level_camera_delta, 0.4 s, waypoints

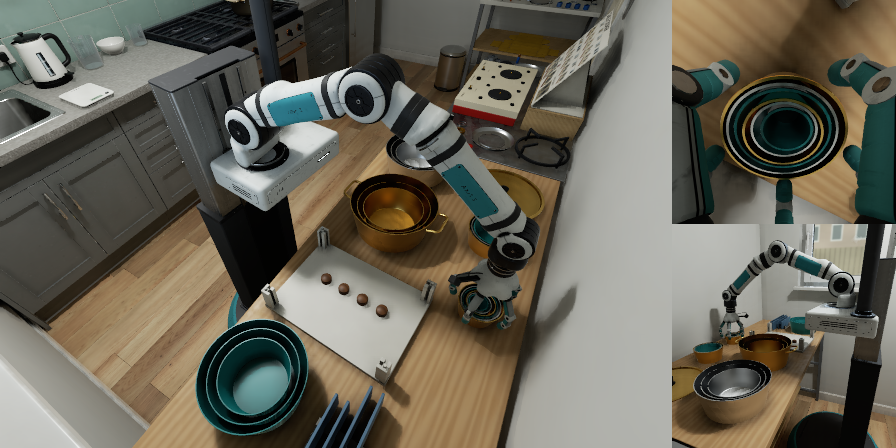R 343 776 433, 0 100 0, 73 0 68, 122, tips 0 -69 147, 65 -21 146, 40 56 147, -40 56 147, -66 -21 147. Base. Camera 835, -2 74 67, 100 3 0

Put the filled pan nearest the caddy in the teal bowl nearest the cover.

R500500500500499500485t500510500i491503500m495493500r505493500l508503500 B500500500
